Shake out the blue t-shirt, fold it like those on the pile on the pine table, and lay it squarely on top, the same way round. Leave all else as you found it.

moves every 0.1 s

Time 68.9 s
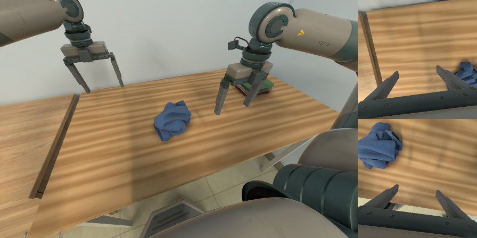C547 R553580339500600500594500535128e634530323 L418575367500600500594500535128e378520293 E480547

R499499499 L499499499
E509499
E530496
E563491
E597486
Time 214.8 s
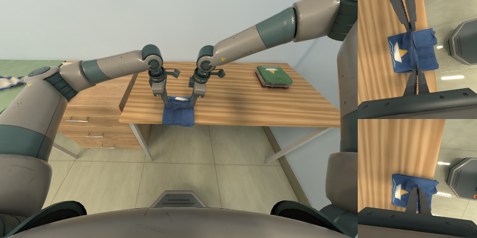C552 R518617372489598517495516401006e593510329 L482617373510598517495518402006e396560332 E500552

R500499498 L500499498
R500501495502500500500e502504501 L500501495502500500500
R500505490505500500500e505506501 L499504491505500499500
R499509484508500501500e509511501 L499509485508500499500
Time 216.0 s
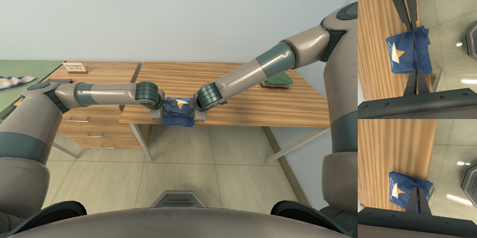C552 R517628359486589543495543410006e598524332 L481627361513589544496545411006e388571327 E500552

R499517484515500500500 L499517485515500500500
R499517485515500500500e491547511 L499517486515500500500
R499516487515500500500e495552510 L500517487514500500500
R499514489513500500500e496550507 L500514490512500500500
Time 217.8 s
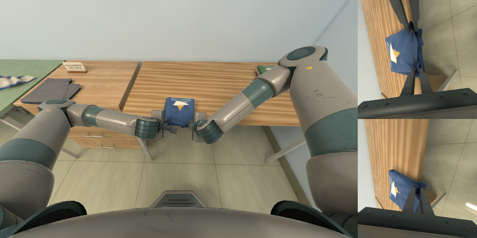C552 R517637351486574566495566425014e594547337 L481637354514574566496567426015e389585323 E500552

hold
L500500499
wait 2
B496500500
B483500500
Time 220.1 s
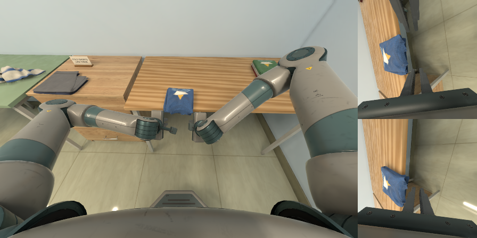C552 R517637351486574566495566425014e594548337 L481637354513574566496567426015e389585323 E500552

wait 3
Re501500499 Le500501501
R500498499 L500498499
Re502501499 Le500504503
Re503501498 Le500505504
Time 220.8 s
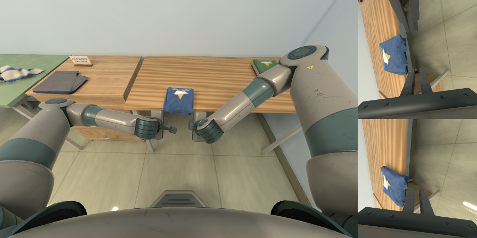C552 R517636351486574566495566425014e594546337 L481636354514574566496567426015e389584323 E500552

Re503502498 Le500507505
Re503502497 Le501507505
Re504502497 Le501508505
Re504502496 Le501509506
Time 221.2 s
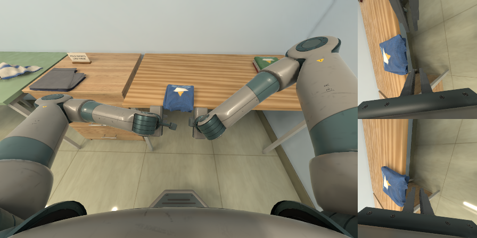C552 R517629351486574566495566425014e595540337 L481629354514574566496567426015e389580325 E500552

Re504502495 Le501509506
Re504502495 Le502509506
Re505502494 Le502508506
Re505503493 Le502509506
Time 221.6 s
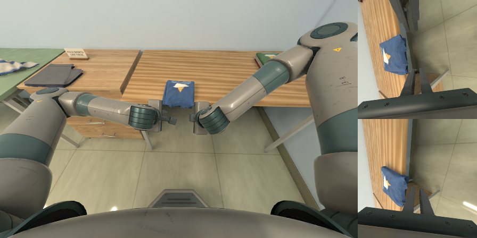C552 R517620351486574566495566425014e596532335 L481620354514574566496567426015e390574327 E500552

Re505503492 Le502509505
Re505503492 Le501509505
Re505503492 Le501508504
Re505503493 Le501507503
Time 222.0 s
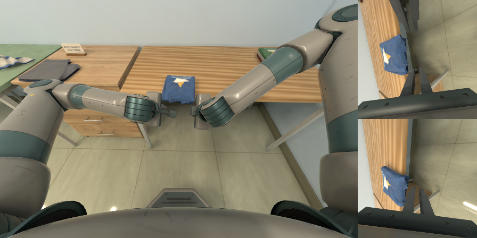C552 R517611351486574566495566425014e597524333 L481611354514574566496567426015e390568329 E500552

R500500499e504503494 Le501506502
Re503503495 L500500499e500505502
hold
hold
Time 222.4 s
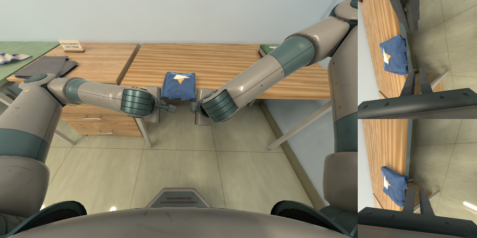C552 R517606351486574566495566425014e598519331 L481606354514574566496567426015e391564330 E500552

L500500499
hold
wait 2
R500500500500500500506 L500500500500500500504
R500502502502500499500 L498501502502501500500
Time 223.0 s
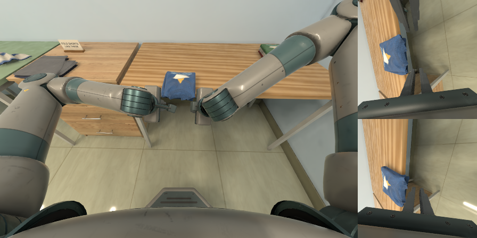C552 R517605351486574566495566425016e598519331 L481605354514574566496567426019e391564330 E500552

R500504505505501499516 L496503504505502500510
R499506510508502498500 L493506508509504499500
R498508514511502497512 L492507512511506499510
R498508517512503496500 L492507516513507499500
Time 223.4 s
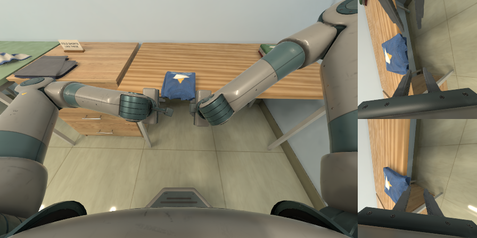C552 R516607354488569571496571430044e594522333 L479607356516568571493573432039e386567327 E500552

R498508519513503496511 L493506518514507499510
R498507520513503496500e474517511 L495506518514507499500
R499506521514503496512e475516510 L498505519515507499510
R499504522514503496500 L499504520514507499500
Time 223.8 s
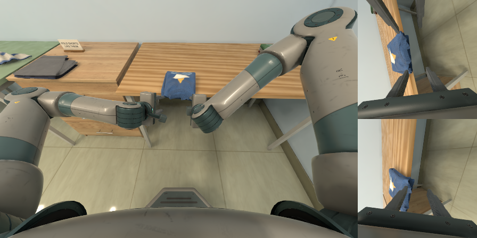C552 R516609360494559581497581441067e586527337 L478609363523557579489582444059e379571321 E500552

R499503523513503496509 L500502521514507499507
R499501524513502496500 L501500521514506499500
R499500525512502496500 L502500522513506499500
R500498526511501498500 L504499523511505498500e492506491
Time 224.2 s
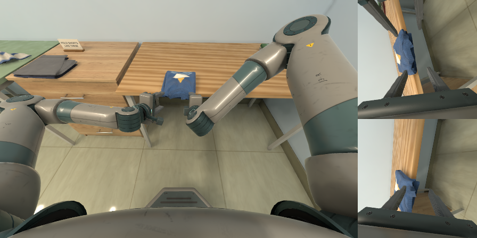C552 R515610369499546589500589454076e580532340 L478609370529544585487590458066e374576316 E500552

R500498527509501499500 L506498525509504498500
R500498528508500500500 L510498526507503497500
R500498529507500500500e500500501 L513499526507502498500
R500497525506500500500e497500500 L513499523506502498500
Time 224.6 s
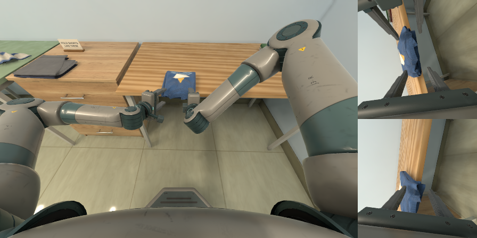C552 R515610378500538593500593462076e578534340 L480609379533535588488594467066e374577315 E500552

R500497520e498496500 L510499518
R500498511e497498499 L506498510503501499500
R500498505501500500500e499499500
hold
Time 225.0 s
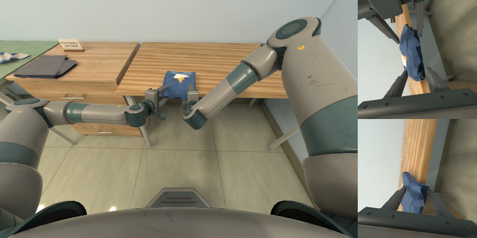C552 R515609383500535594500594465076e578532340 L483609383535531588488595471066e375579316 E500552

hold
hold
hold
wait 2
R500499499500500500484 L501499499500500500488
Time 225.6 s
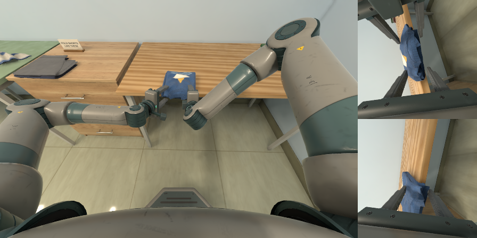C552 R515610383500534594500594466076e577533340 L483609383535531589488595472066e375579316 E500552

hold
hold
L500499500
R501499499500500500490 L500499499500500500488
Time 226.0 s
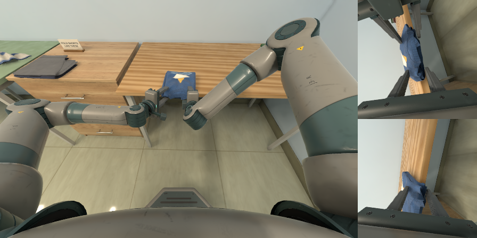C552 R515610383500534594500594466050e577533340 L483609384535531588489595472043e375579316 E500552

R501499499500500500490
R501498498500500500490 L500498498500500500490
R501498497500500500490 L500498497500500500490
R500497497501500500490 L500498497500500500490
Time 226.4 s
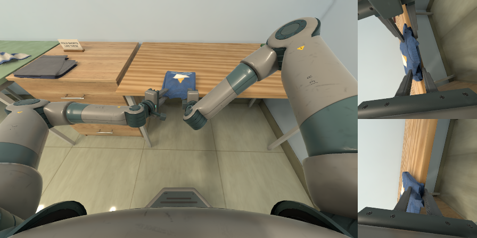C552 R515609383500535594500594465040e577533340 L483609383535531588489595471032e375579316 E500552

R500498497501500500490 L500498497500500500490
R500498497500500500490 L500498497500500500490
R501499497500500500490
R501498498500500501496
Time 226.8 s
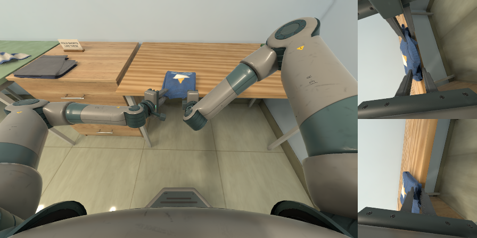C552 R515609382500534594501594466019e577533340 L482609383535531588489595471025e375579316 E500552

hold
R501499499500500500490 L500499499500500500490
L500499499500500500490
R501500498500500500495 L500499499500500500495
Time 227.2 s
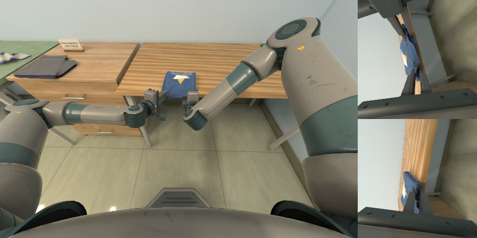C552 R515608382500534594500594466011e577533340 L482609383535531588489595471013e375579316 E500552

hold
hold
R500501499499500500500
R500501499499500500494 L500500499500500500495
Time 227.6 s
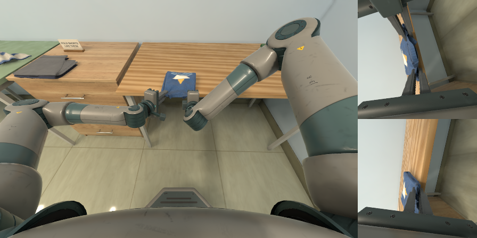C552 R515608382500533594500594467010e578533340 L482609383535530588489595472009e375579316 E500552

hold
R501502499499500500495 L500500499500500501495
R501502499499500500495 L501500499500500501495
R501502498499500500495
L501501499499500500500
hold
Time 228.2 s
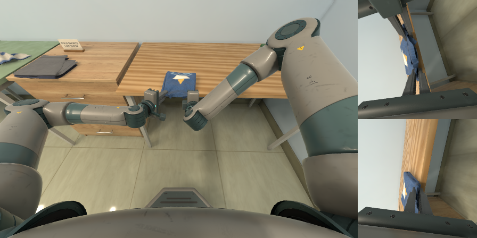C552 R515608382500533594500594467010e578533340 L482609383535530589489595472009e375579316 E500552

hold
hold
R500496500497500500500 L500494500499500501500
R500489501496500500500 L500487501497500502500
R500478504494500500500 L500477504495500502500
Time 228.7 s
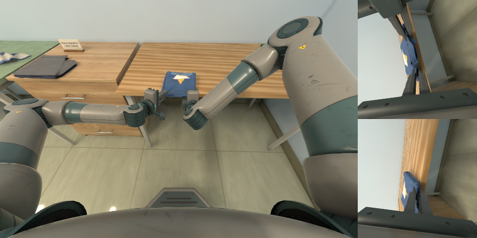C552 R515607382500535594500594465010e578531340 L482608383535532588488595470009e375577316 E500552

R501470507493500500500e515465489 L501468507494500503500
R501464511493500500500e516462487 L501463510495500503500
R501464514494500500500e515462486 L502463513495500503500
R501464517495500500500 L501464516495500502500
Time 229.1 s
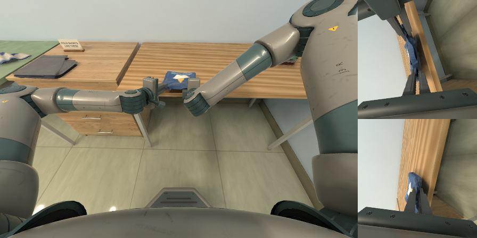C552 R515597386500542591500591458010e583520336 L482597386534538586486592465009e375566319 E500552

R501465519495499500500 L502465519496500502500
R501465521495499500500 L501465521496500502500e504462507
R502465521495500500500 L502465521496500502500e505463507
R501465522495500500500 L502465522495500502500
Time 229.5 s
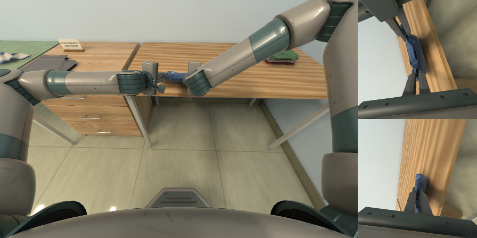C552 R515586393500547588501588453010e587510331 L483586393533543584484590460009e377554322 E500552

R501465521495500500500e508477487 L502465521495500502500
R501465520496500500500e507477487 L502464520496500502500
R501464519496500501500e505479488 L502464519496500501500
R501464518497500501500e504481489 L501464517497500501500
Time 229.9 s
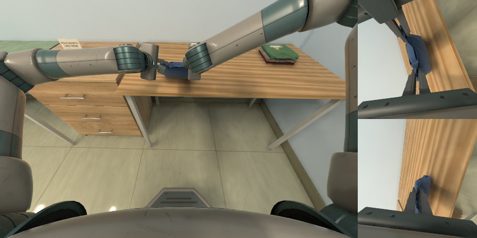C552 R515575400500552586501586448010e590502327 L483575400532548581482588455009e379543323 E500552

R501463517497500500500e503482489 L501463517497500501500
R501463516e502484490 L501463516
R501462516498500500500e501485490 L502462516498500501500
R502462516498500500500e500486491 L502462515
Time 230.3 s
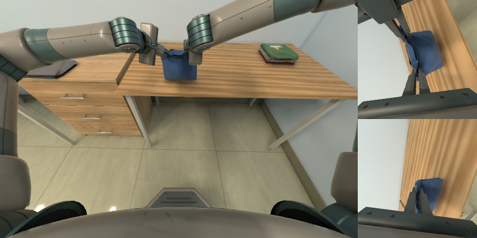C552 R515564405500554584501584446010e590496323 L483563406532551580481586453009e382534324 E500552

R502462516e499486492 L501461515498500501500
R502462515498500500500e498487493 L501462515498500501500
R501462515e497488493 L501461515498500501500
R501462514498500500500e495490494 L501462514498500501500
